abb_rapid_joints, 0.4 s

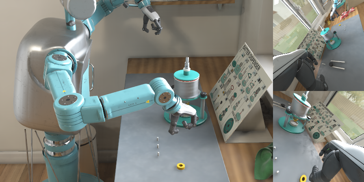R joints 88 75 -69 95 96 -61 -12, 553 -390 138, -2 3 -100, 86 51 0, 23, tips 17 20 107, 17 73 108, 7 44 74. L joints 120 78 -77 120 105 -77 5, 449 289 271, 0 0 -100, -76 65 0, 25, tips 17 -19 107, 16 -74 108, 6 -44 74. Torso joints 199. Base. Camera 448 -1522 865, -4 89 -45, 100 3 -3
T_ROB_R: MoveAbsJ [88.4,75.3,-68.9,95.5,96.3,-61.2,-12.4], vmax, fine, tool0;
T_ROB_R: g_MoveTo 23.1;
T_ROB_R: Set_thumb [17.0,20.2,106.6];
T_ROB_R: Set_index [16.5,73.3,108.2];
T_ROB_R: Set_middle [6.6,43.5,74.5];
T_ROB_L: MoveAbsJ [119.8,78.3,-76.8,120.0,105.1,-76.6,5.4], vmax, fine, tool0;
T_ROB_L: g_MoveTo 24.6;
T_ROB_L: Set_thumb [16.8,-19.3,106.6];
T_ROB_L: Set_index [16.4,-74.0,108.2];
T_ROB_L: Set_middle [6.3,-43.7,74.0];
Set_torso [198.9];
Set_base [0.0,0.0,0.0];

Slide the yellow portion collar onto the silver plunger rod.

T_ROB_R: MoveAbsJ [78.2,77.0,-71.3,91.6,97.5,-49.3,-21.4], vmax, fine, tool0;
T_ROB_R: g_MoveTo 23.6;
T_ROB_R: Set_thumb [16.9,19.8,106.6];
T_ROB_R: Set_index [16.6,73.3,108.2];
T_ROB_R: Set_middle [6.6,43.5,73.7];
T_ROB_L: g_MoveTo 24.9;
T_ROB_L: Set_thumb [16.8,-18.9,106.9];
T_ROB_L: Set_index [16.4,-73.7,108.1];
T_ROB_L: Set_middle [6.3,-43.8,73.5];
Set_base [0.1,0.0,0.0];
